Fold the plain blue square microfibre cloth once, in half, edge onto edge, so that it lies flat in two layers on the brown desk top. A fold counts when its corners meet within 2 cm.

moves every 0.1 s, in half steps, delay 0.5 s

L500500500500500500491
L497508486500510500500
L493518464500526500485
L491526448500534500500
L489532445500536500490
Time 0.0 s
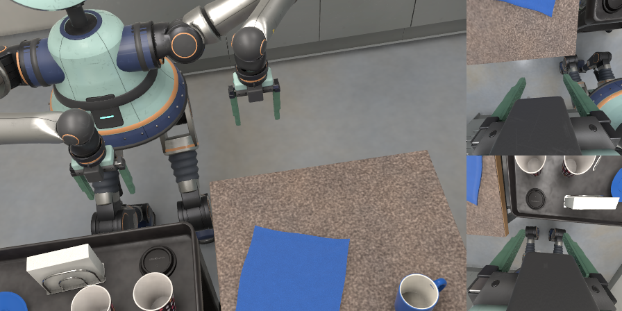C554 R403754412499600500400499490080e334703427 L485753455499600499400499491080e510702522

L489534445500538500500
L490538443500538500490
L491542441497538501500
L490544443497538501490
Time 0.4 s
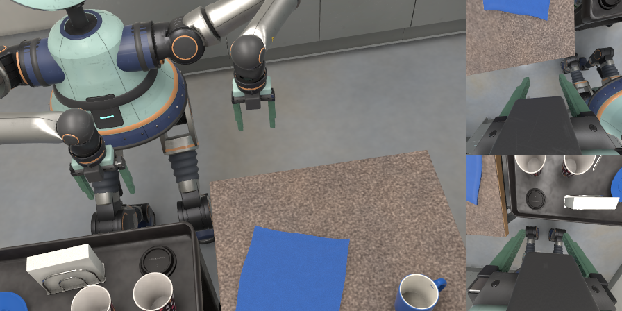C554 R403754412499600500400499490080e334703427 L484755449499600500400499503061e510702518

L489550445499538502500
L490554446499536502500
L491556448498536499500
L490560453498538499500
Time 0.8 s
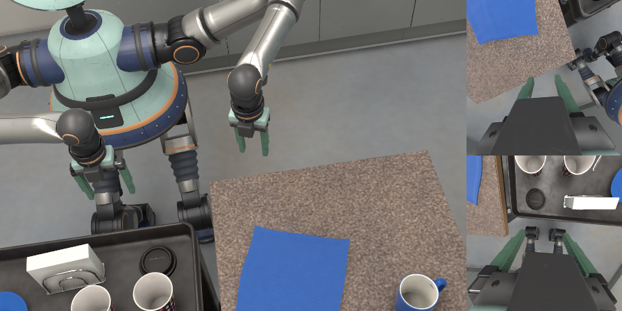C554 R403754412499600500400499490080e334703427 L482764437500600501405500531043e509698505

L492566458497538501500
L495572463497536501500
L497570469497534501500
L495562478500530500500
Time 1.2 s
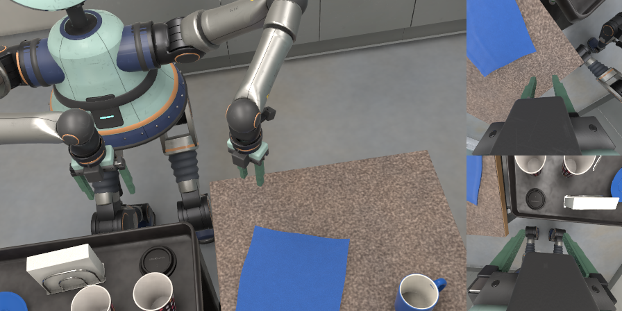C554 R403754412499600500400499490080e334703427 L480775426499600501418499557033e507696491

L499542487498520499500
hold
L500502500499502502500
hold
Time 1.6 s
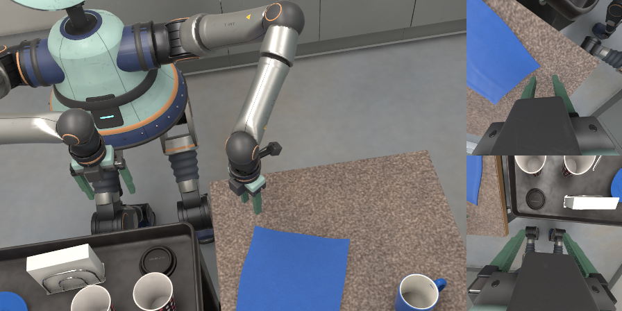C554 R403754412499600500400499490080e334703427 L478790417500600501437499577033e504699478

hold
L501504498
L504524498
L507544497500502500500
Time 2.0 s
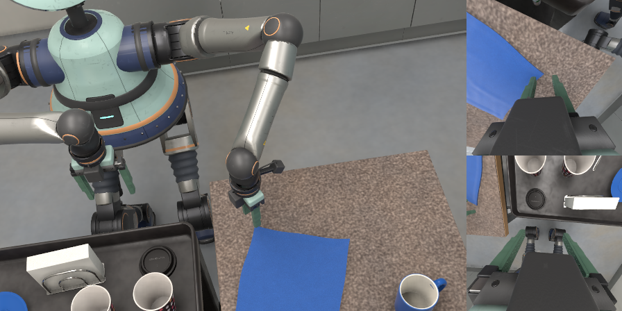C554 R403754412499600500400499490080e334703427 L478798415500600500447500585033e503702472

L506546499
L502536501498502499500
L500524500
L499516497500500500492
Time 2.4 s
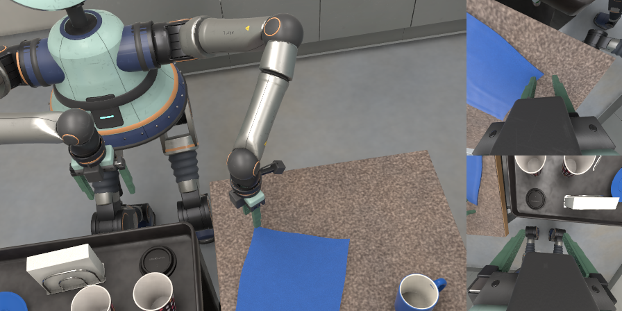C554 R403754412499600500400499490080e334703427 L478798415499600500447500585033e503703472

L501510496
L502510497502500501489
L502508497
L501508498502500501491
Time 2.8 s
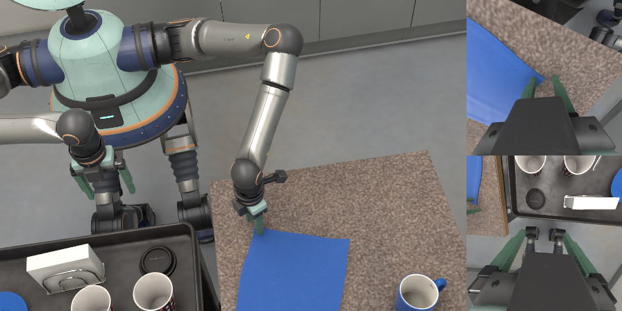C554 R403754412499600500400499490080e334703427 L479807415500600500448500585033e502706469

L503508495502500501500
L502508497
L502508497502500501495
L503508495
